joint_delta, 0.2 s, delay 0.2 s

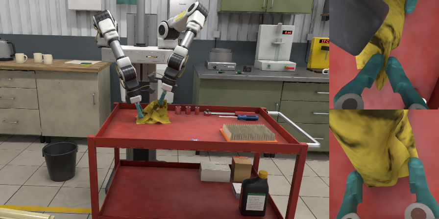R joints -6 76 25 73 -14 31 -71, 496 62 860, -2 29 -96, 100 9 0, 62. L joints 38 66 41 96 -34 35 -78, 483 155 917, 0 -32 -95, -100 0 0, 2. Torso joints 783. Camera 1720 195 1252, -96 -2 -29, -3 100 3

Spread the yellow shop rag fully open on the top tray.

R575497561528512502429484 L500500500500500500500498
